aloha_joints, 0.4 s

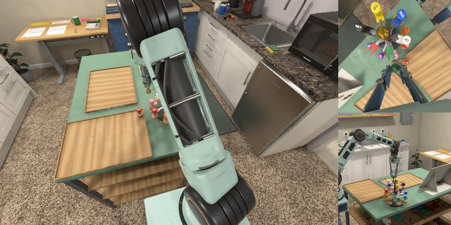R joints -19 39 -21 76 14 68 115, 607 64 224, 0 0 -100, -89 46 0, 24. Torso joints 431. Base. Head -15 50. Camera -6 115 703, 62 -17 -77, -26 -97 0
[-0.334, 0.679, -0.362, 1.325, 0.245, 1.183, 2.007, 0.18, 0.431, 0.000, 0.000, 0.000, -0.261, 0.872]

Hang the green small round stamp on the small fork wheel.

[-0.321, 0.672, -0.366, 1.338, 0.242, 1.179, 1.989, 0.15, 0.431, 0.000, 0.000, 0.000, -0.260, 0.871]
